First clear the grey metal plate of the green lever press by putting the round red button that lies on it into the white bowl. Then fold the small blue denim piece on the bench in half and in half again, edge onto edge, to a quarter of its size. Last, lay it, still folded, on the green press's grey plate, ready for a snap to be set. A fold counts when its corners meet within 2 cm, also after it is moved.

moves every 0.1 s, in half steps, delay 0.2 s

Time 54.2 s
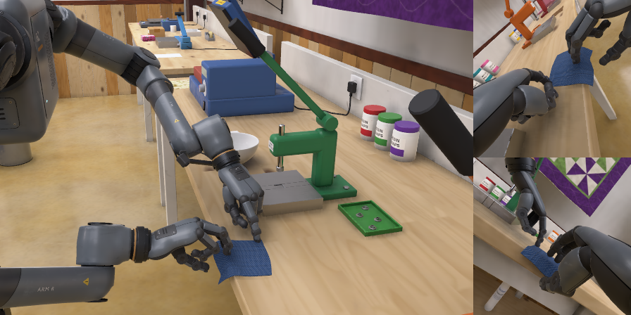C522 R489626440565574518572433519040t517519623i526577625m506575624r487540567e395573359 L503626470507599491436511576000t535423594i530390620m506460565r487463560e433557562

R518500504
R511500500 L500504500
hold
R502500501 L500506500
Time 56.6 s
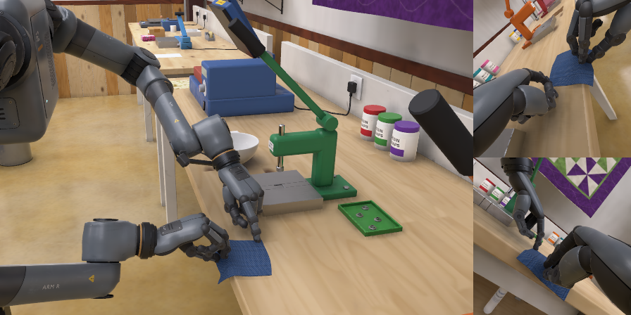C522 R491624440565574518571433520000t517536624i524550625m506552625r487540567e395573359 L503626470508599491436512576000t535423594i530390620m506460565r487463560e433557561

Rt500503499i500502500
Rt500504498i500501499m500499499r500500499 L500506500
Rt501504499r500500498
Rt501505498m500498499r500500497 L500504500
Rt501505499i500503501m500499500
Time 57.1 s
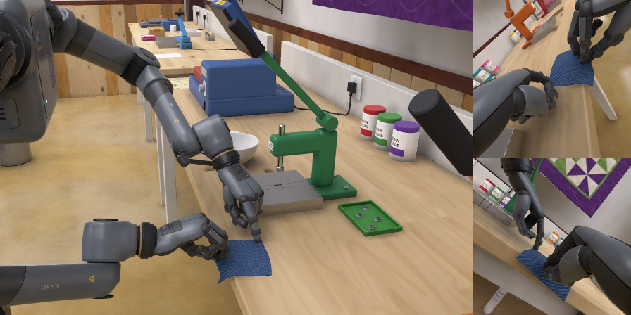C522 R491624440565574518571433520000t516538624i524549624m506551624r487540566e395573359 L503626470508599491436512576000t535423594i530390620m506460565r487463560e433557561

R496502498501500498500t501499500i501508502m500506501r500500499 Li500503502
R488502497502500495500t500487501i502516502m500518502r500500502
R485504495502500490500t500479500i502523500m500520500r500500503 L499506502
R485504495503500488500t500481500i502521499m500520500
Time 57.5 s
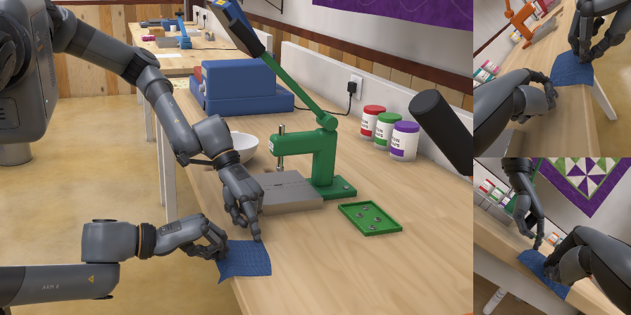C522 R490624440565573518571432519000t517538624i524552625m506553624r487540564e395573359 L503626470508599491436512576000t535423594i529390621m506460565r487463560e433557561

R485506495504500486500i501515498m500513499
R485510495506500483500m500507500 L500506500i500502500
R489510495506500483500
R492510499506500483500 L500504500
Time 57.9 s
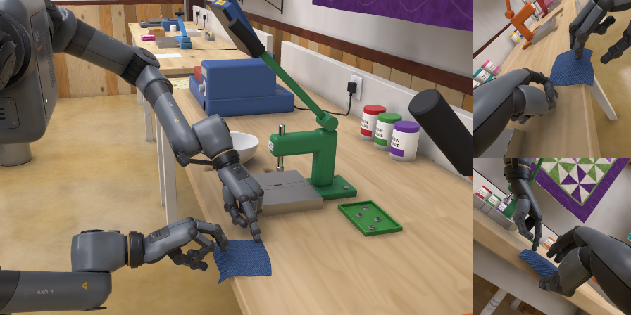C522 R487625439572566520564425517041t517518624i526576625m506576624r487540567e396572357 L503626470508599491436512576000t535423594i530390621m506460565r487463560e433557562

R494510499504500482500 L500504500
R496510500504500482500
R500510500505500485500 Li500503501
R502510501504500486500
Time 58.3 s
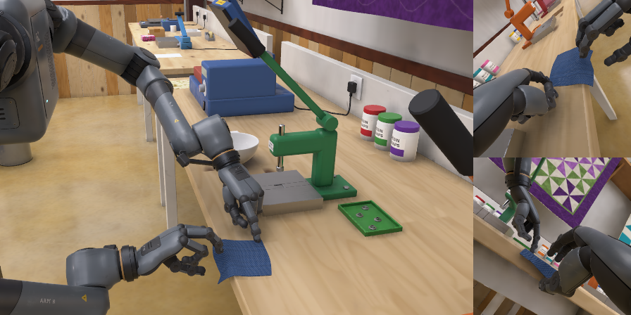C522 R485626439581555522553416514044t517517624i526577624m506577625r487540567e398573359 L503626470507599491436512576000t535423594i530390620m506460565r487463560e433557562

R504510502502500490500
R506510501 L499506502
R510508502501500498500
R514506504
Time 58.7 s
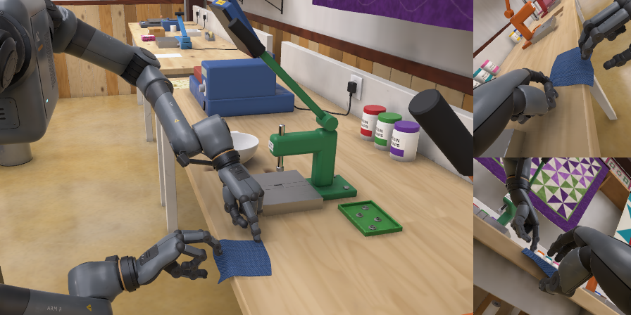C522 R486628439585547523545412512044t517517624i526577624m506577625r487540567e400576361 L503626470507599491436512576000t535423594i530390620m506460565r487463560e433557561

R520506505
R526504505
R524500506
R517500506
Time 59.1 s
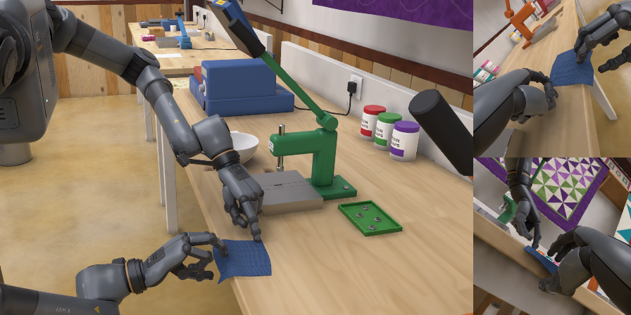C522 R489630440586546524545411512044t517517624i526577624m506577625r487540567e402578363 L503626470508599491436512576000t535423594i530390620m506460565r487463560e433557561

R512500503
R506500501 Li500503502
hold
R502500501
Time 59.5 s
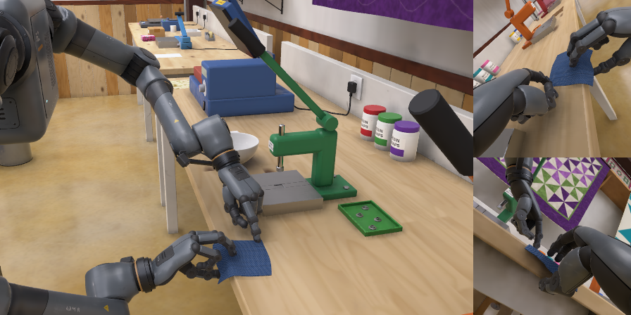C522 R493630441585546524545411512044t517517624i526577624m506577625r487540567e405579364 L503626470508599491436512576000t535423594i530390620m506460565r487463560e433557562

hold
hold
R498496499t500505500i500498500m500497500 L500506500
R496492498t500508500i500495500m500495500
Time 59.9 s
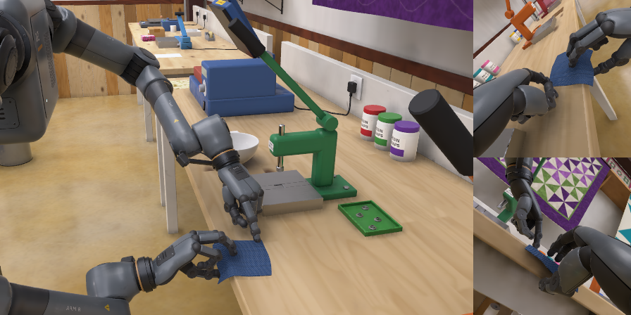C522 R493630441585546523545411512044t517517624i526577624m506577625r487540567e405579364 L503626470508599491436512576000t535423594i530390621m506460565r487463560e433557562

R496492498m500495500 L500504500
R496492498t500506500i500496500m500495500 Li500503500
R496492498t500505500i500496500m500495500
R496494498t500504500i500496500m500495500
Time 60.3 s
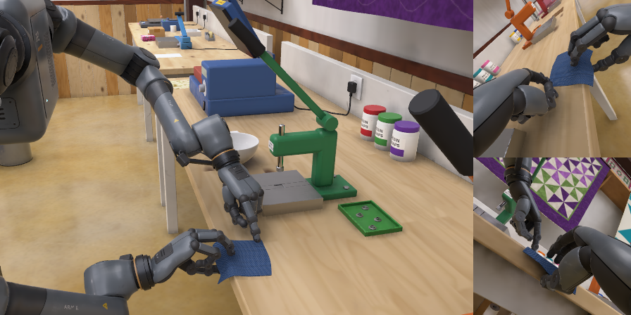C522 R492628441585546523545411512032t517524624i526573624m506572625r487540567e404579363 L503626470508599491436512576000t535423594i529390621m506460565r487463560e433557562

R498494499t500504500i500496500m500495500
R498494499t500505500i500496500m500495500 L499504502
R496494498t500505500i500496500m500495500 L499506502
R496494500t500505500i500496500m500495500
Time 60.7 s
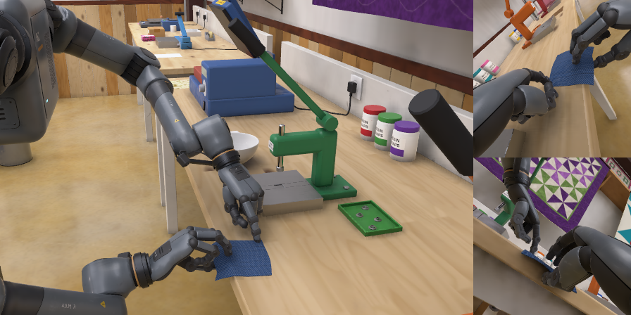C522 R492627440585546523545411512022t517529624i525568624m506566625r487540567e403578362 L503626470507599491436511576000t535423594i530390620m506460565r487463560e433557561

R497494501t500505500i500496500m500495500
R498496499t500505500i500496500m500495500
Rt500505500i500496500m500495500 Li500503502
R498498499t500505500i500495500m500495500
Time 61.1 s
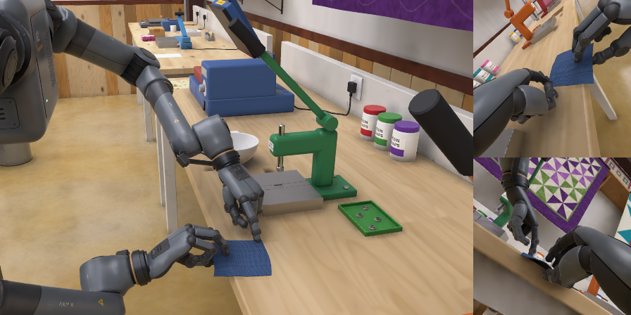C522 R491625440585546524545411512010t517535624i525563625m506560625r487540567e403577362 L503626470507599491436512576000t535423594i530390620m506460565r487463560e433557561

Rt500506500i500495500m500495500
R500498500t500506500i500495500m500495500
Rt500507500i500495500m500494500
Ri500495500m500493499
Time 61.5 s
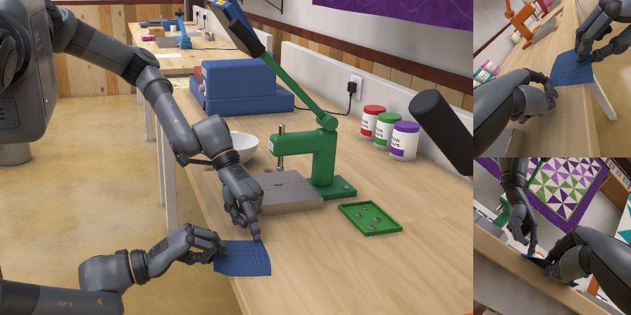C522 R490625440585546524545411512000t517540624i524558625m506555625r487540567e403577361 L503626470508599491436512576000t535423594i530390621m506460565r487463560e433557562

Rt500505499i499494500m500497499
Rt500505498i499493499
Rt500508498m500495498
Rt501512497i500495498m500493497r500500499
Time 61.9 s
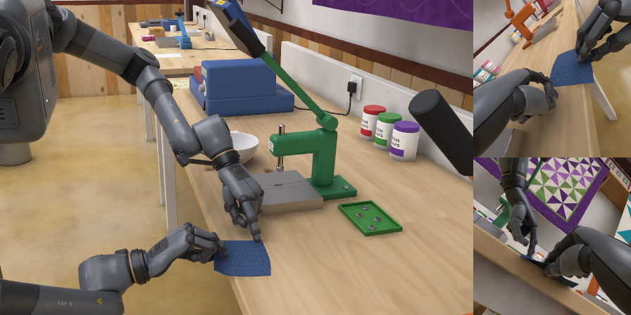C522 R490625440585546524545411512000t516539626i524554626m506554627r487540567e403577361 L503626470508599491436512576000t535423594i530390621m506460565r487463560e433557562

Rt502517495i500494497m500491496r500500497
Rt502519494i499493497m500491495
Rr500500497 Li500503500
Rr500500497
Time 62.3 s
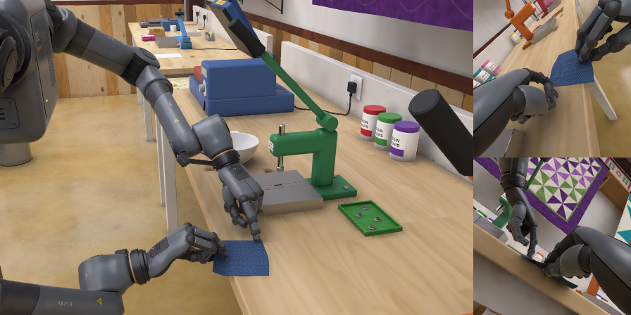C522 R490625440585546524545411512000t516540625i524554626m506553626r487540565e403577361 L503626470508599491436512576000t535423594i530390621m506460565r487463560e433557562

Rr500500497
Rr500500497
R503494499500500509500r500500497e487494494
R504486500498500519500 Li500503502
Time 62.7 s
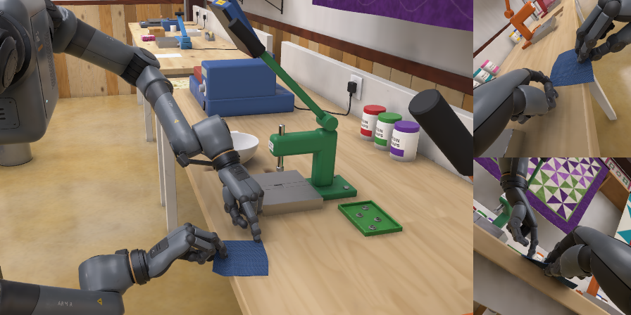C522 R490625440585546524545411512000t516541625i524554626m506553626r487540561e403577361 L503626470507599491436512576000t535423594i530390620m506460565r487463560e433558561

R507482499498500528500r500501497
R509480500498500534500
R513478499497500536500
R516476498497500536500r500501499
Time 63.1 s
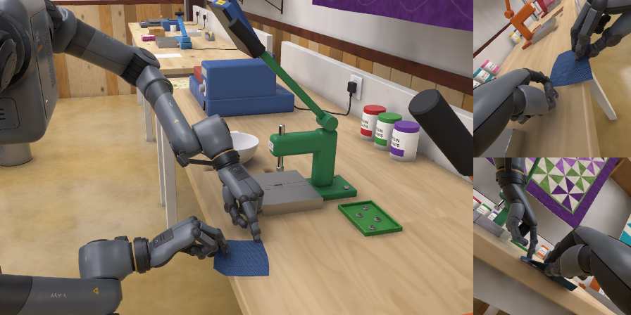C522 R491622440577559523558420513000t516541625i524554626m506553626r487541558e400574359 L503626470508599491436512576000t535423594i530390621m506460565r487463560e433558562

R518478499499502537500
R520478500499502537500r500501499e495504506
R523482502499500537500e531496490
R526486501498500539500e563486476
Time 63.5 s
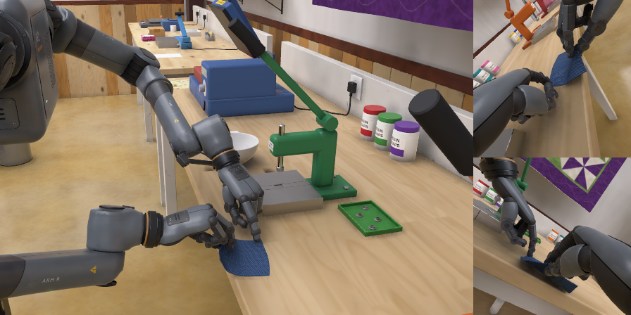C522 R494618440558578522578439514000t516541625i524555626m506553626r487542557e394573359 L503626470508599491436512576000t535423594i530390621m506460565r487463560e433557562

R527490499498500539500e581478471
R525494498495500540500e589470472
R524496500495500540500e590468479 Li500503501
R526498501497502540500e586470488
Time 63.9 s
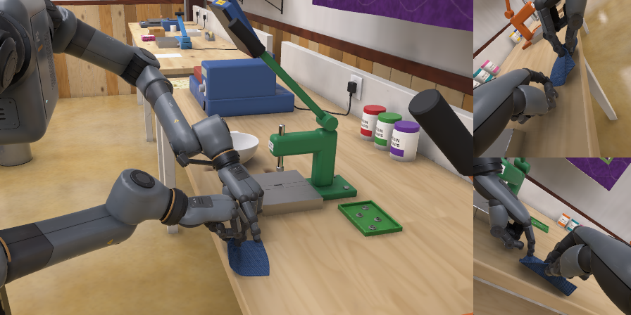C522 R498615441534592521591462516000t516541625i524555626m506553626r486543556e405570355 L503626470508599491436512576000t535423594i530390621m506460565r487463560e433558562

R526500501498502539500e581472495
R526502501498500539500
R526506501498500539500
R526508501498500539500
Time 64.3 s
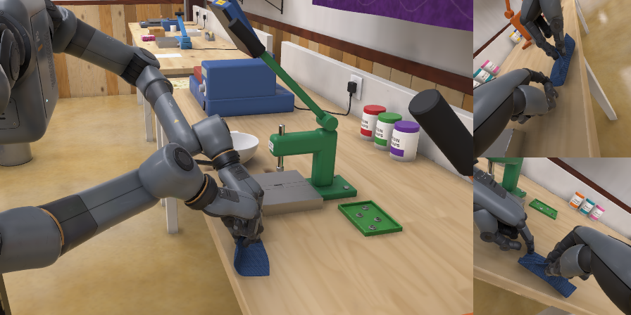C522 R502615441507598519598490516000t516541625i524555626m506553626r486543556e423564352 L503626470508599491436512576000t535423594i530390621m506460565r487463560e433557561

R524510500498500539500
R522510501498500539500
R520514500498500534500
R517518501498500530500
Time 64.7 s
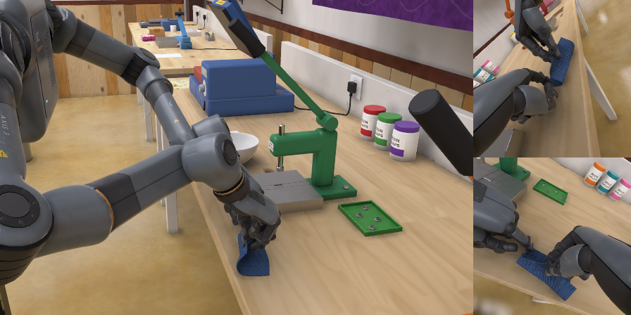C522 R507617441479596517597518516000t516542625i524555626m506553626r486543556e437560355 L503626470508599491436512576000t535423594i530390621m506460565r487463560e433558562

R511520500498500519500
R508520501500500509500
R504514502
hold
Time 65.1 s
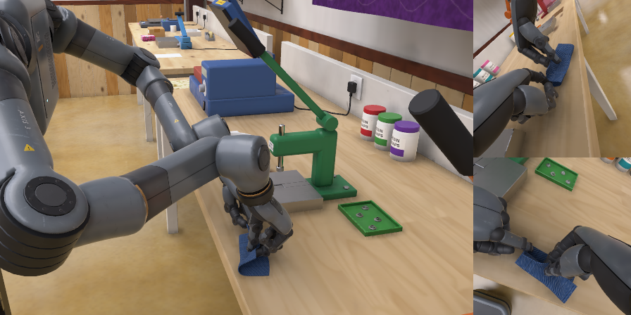C522 R509621441462591515592536516000t516542625i524555626m506553626r486543556e446560360 L503626470508599491436512576000t535423594i530390621m506460565r487463560e433558562

hold
hold
R501504498
R501508498
R500510500
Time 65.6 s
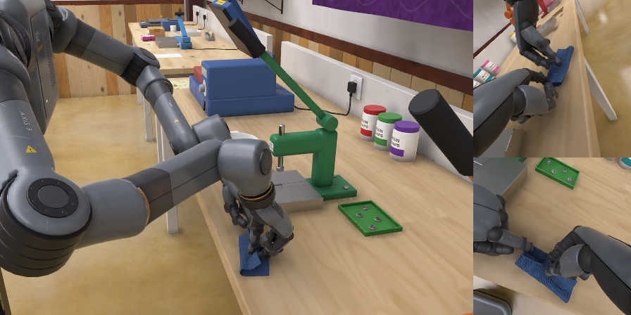C522 R509622441462591515592536516000t516542625i524555626m506553626r486543556e446561360 L503626470508599491436512576000t535423594i530390621m506460565r487463560e433557562

R500500500
hold
hold
hold
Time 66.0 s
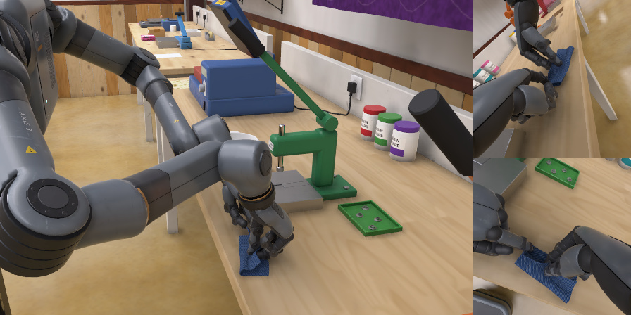C522 R509622441462591515592536516000t516541625i524555626m506552626r486543556e446561361 L503626470508599491436512576000t535423594i530390621m506460565r487463560e433557561

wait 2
L502496501502500501500
L501492503
L501490512
L497490521i500499500
L489486524i500498499
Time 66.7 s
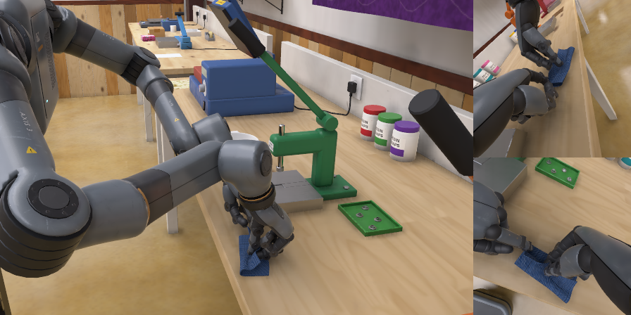C522 R509622441462591515592536516000t516541625i524555626m506552626r486543556e446561361 L503625470507599491436511576000t535423594i529392621m506460565r487463560e433557562

L481482518i500498499
L471478500
L468476483
L477484468
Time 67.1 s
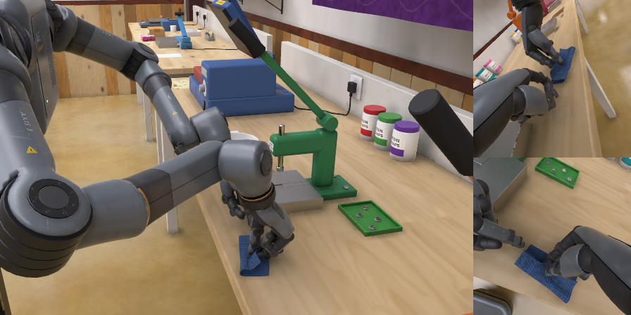C522 R509622441462591515592536516000t516541625i524555626m506552626r486543556e446561361 L501622474507599492436511576000t535423594i529391621m506460565r487463560e431554566

L490492458
L499506464
L501514478
L498512490
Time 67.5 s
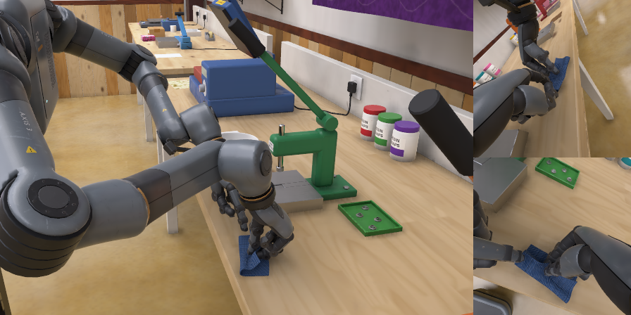C522 R509622441462591515592536516000t516541625i524555626m506552626r486543556e446561361 L496619468507599492436511576000t535423594i529390621m506460565r487463560e430556565

L499504497
hold
hold
hold
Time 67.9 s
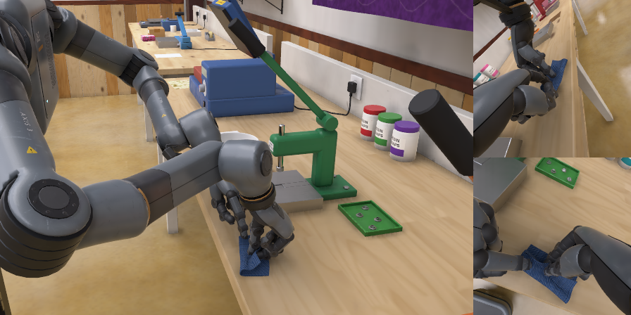C522 R509622441462591515592536516000t516541625i524555626m506552626r486543556e446561361 L496621465507599492436511576000t535423594i529390621m506460565r487463560e431559562

hold
hold
hold
L498500499
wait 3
L500502500
L500506500
L500508500
L500510500
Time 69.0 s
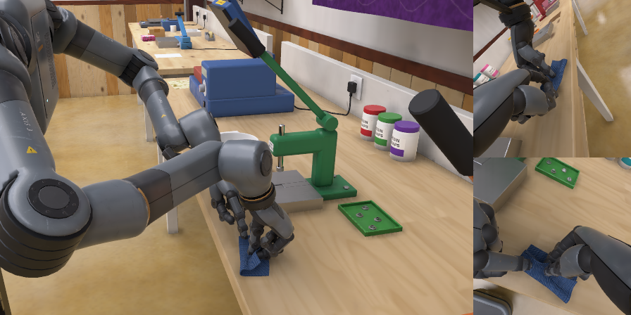C522 R509622441462591515592536516000t516541625i524555626m506552626r486543556e446561361 L496621465507599492436511576000t535423594i529390621m506460565r487463560e431559562

L500510500
L500510500
L500510500
L499510502
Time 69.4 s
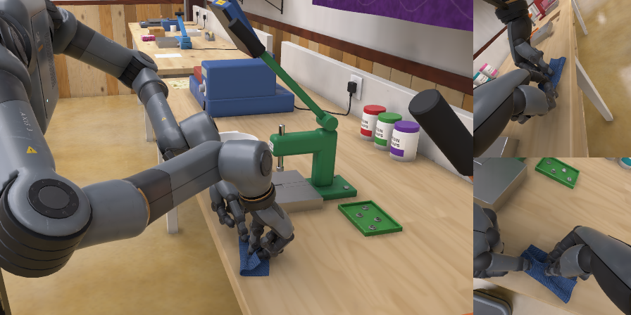C522 R509622441462591515592536516000t516541625i524555626m506552626r486543556e446561361 L496623465507599492436511576000t535423594i529390621m506460565r487463560e431560562

L499510502
L500510500
L500508500
L500500500
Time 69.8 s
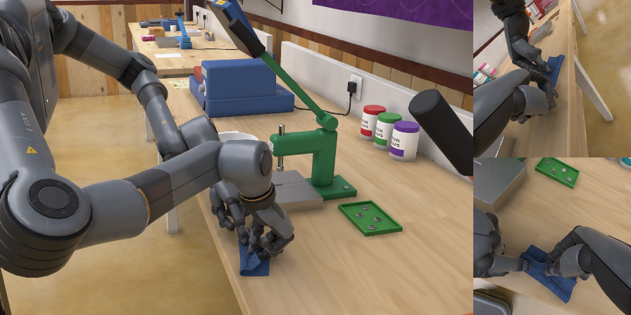C522 R509622441462591515592536516000t516541625i524555626m506552626r486543556e446561361 L496625465507599492436511576000t535423594i529390621m506460565r487463560e430561561

hold
hold
hold
hold
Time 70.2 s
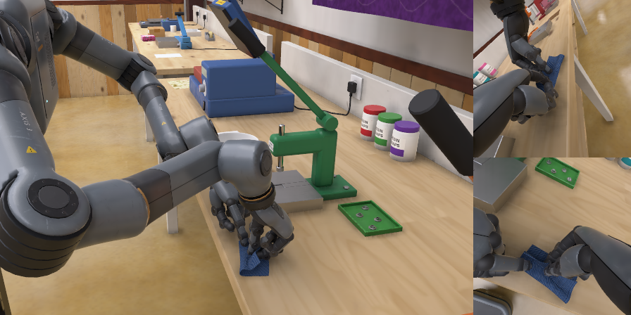C522 R509622441462591515592536516000t516541625i524555626m506552626r486543556e446561361 L496625465507599492436511576000t535423594i530390620m506460565r487463560e430561561

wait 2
L500502500
L500504500
Li500501501
L500506500
Li500501501
hold
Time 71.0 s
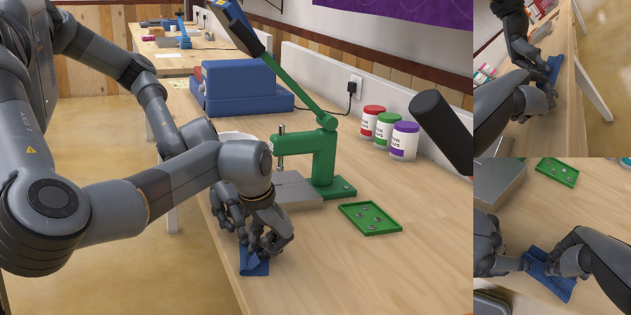C522 R509622441462591515592536516000t516541625i524555626m506552626r486543556e446561361 L496626465508599491436511576000t535423594i530390620m506460565r487463560e430561561

hold
R504498500494502493500t502515495i499492497r500500501
R506498501491506485500t501506498i500499498m500500498r500499503
R507498503488508482500t500491499i501511500m500511499r500499505 L500506500i500502501
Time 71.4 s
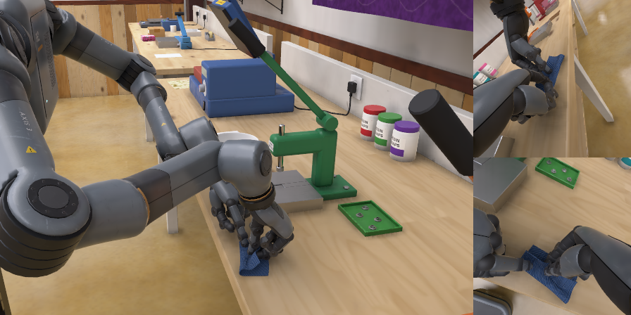C522 R509622441462591515592535516000t516541625i524555626m506552626r486543556e446561361 L496626465508599491436512576000t535423594i530389621m506460565r487463560e430562561

R507498503486508478500t500483499i501514500m500516499r500497507
R510496502486508476500t500481498i501513499m500516499r500498507
R508498501486508478500t500488499i501506499m500509500r500499505 L500508500i500503500
R508498501487508481500m500503500r500500503
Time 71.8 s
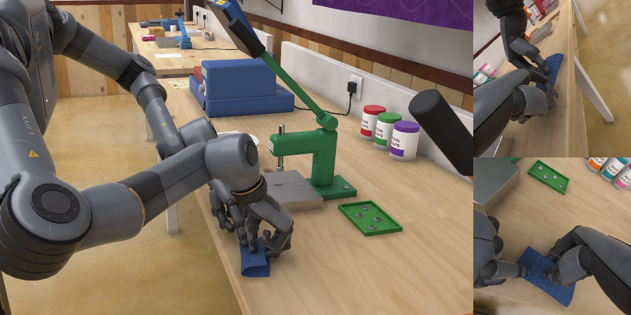C522 R511622442477597508597522508016t517532624i525566625m506564624r487540562e445563361 L496626465508599491436512576000t535423594i530389621m506460565r487463560e430562561

R507498503488506482500t500499500 L500506500
R504498502493500486500 L500506500i500504501
R499498497498494490500
R496500494502488490500 L500506500i500504502
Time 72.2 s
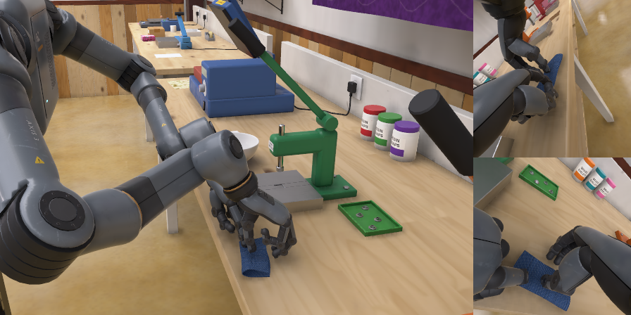C522 R513621442491600500600509502029t517524623i526569624m506569624r487540566e445566363 L497626465508599491436512576000t535423594i530389620m506460565r487463560e430562561

R496500494503482488500
R496498494505478485500 L500508500
R495498491504476482500 Li500504502
R493498490505474480500 L499508502
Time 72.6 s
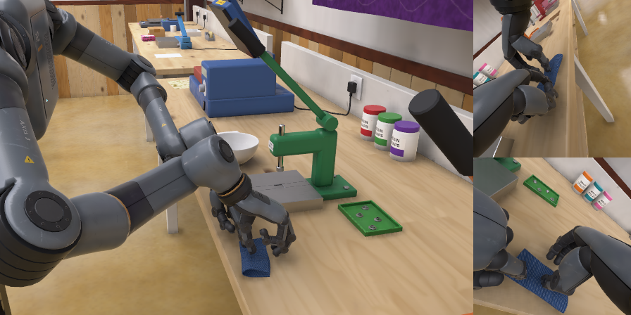C522 R513621441500600501599500512029t517524623i526569624m506569624r487540566e442564361 L497626465508599491436512576000t535423594i530389620m506460565r487463560e430562561

R495498491505472478500
R496498489506470476500
R496498489505470478500 Li500505502
R494500489503466488500
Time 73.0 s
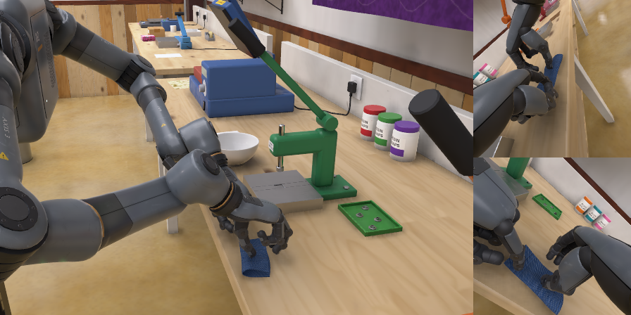C522 R512620439515599506594484531029t517524623i526569624m506569624r487540566e436560354 L497626465508599490436513576000t535423594i530389620m506460565r487463560e430562561

R492502488502464496500
R492502488501464498500
R492502488502464501500
R494500489501462503500
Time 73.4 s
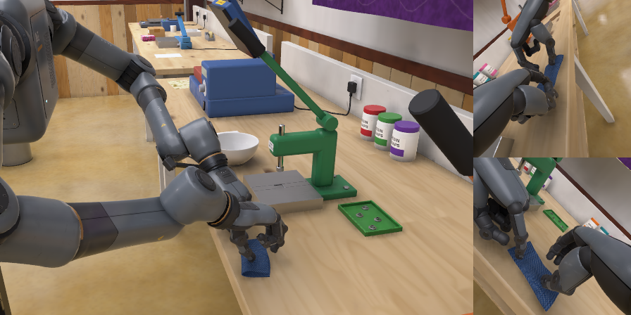C522 R511620437520597513581476553029t517524623i526569624m506569624r487540566e432553349 L497626465508599490436513576000t535423594i530390621m506460565r487463560e430562561

R496500489499462502500
R494502489500462500500 L500508500
R493502490500462500500
R494500489497462501500
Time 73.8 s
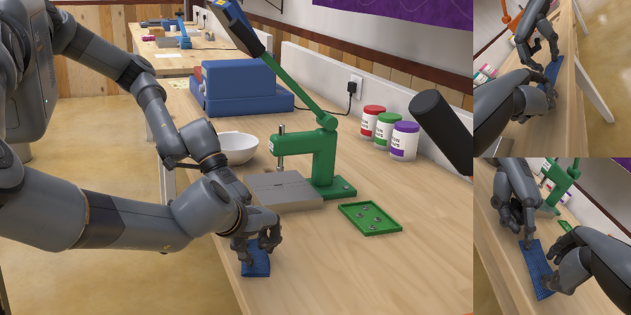C522 R509620435516597518563476574029t517524623i526569624m506569624r487540566e436541346 L497626465508599490436513576000t535423594i530390621m506460565r487463560e430562561

R496500489495464502500
R499500488491468505500e554442522
R500500491486470507500e550450525 L499508502
R498502490481470507500e546458529
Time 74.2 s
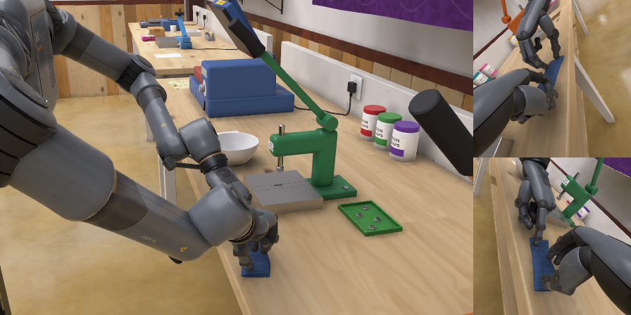C522 R508620433511597520541478588029t517524623i526569624m506569624r487540566e445528348 L497626465508599490436513576000t535423594i529390621m506460565r487463560e430562561

R497502492480468506500
R497502492480470506500 Li500504501
R499502493482472505500
R499502493484474506500
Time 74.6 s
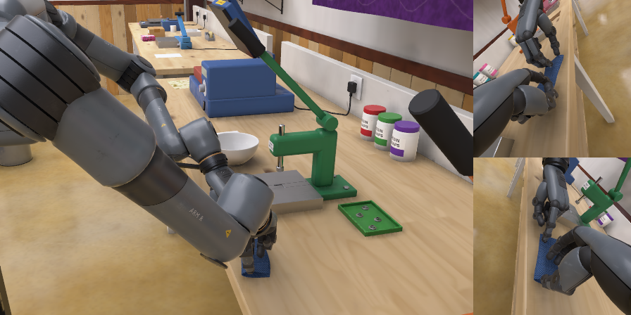C522 R507620431504600508520491597029t517524623i526569624m506569624r487540566e454520354 L497626465508599490436513576000t535423594i530390621m506460565r487463560e430562561

R499502493485478504500
R500500496489484504500
R499500497492488503500
hold
